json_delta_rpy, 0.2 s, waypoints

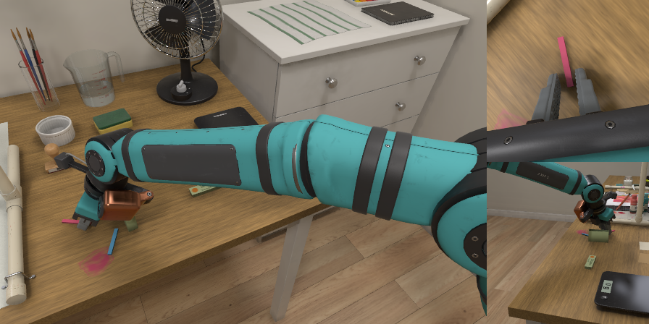R 815 604 16, 25 43 -87, 86 -51 -1, 20. Camera 273 521 611, 64 -35 -68, -46 -89 3

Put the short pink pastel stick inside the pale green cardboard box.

{"arm": {"position": {"x": 0.0, "y": -0.5, "z": 0.1}, "rotation": {"roll": 0.0, "pitch": -0.4, "yaw": 0.5}, "grip": 0.07}}
